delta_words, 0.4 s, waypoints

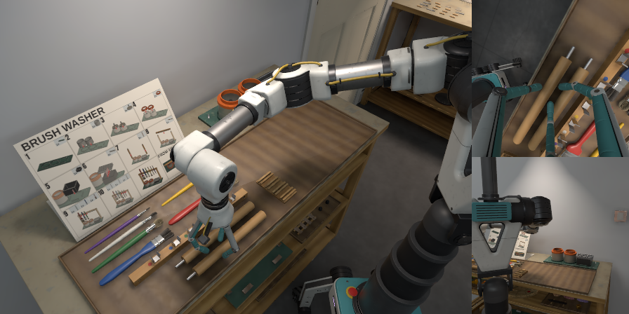R -35 816 463, 0 100 0, -71 0 71, 42, tips 0 -27 200, 24 13 200, -23 14 200. Base. Camera 851, 1 72 70, 100 -2 0

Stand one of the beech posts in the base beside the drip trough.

R right 1 down 16 near 2 open 1t500500500i500500500m500500500 B500500500
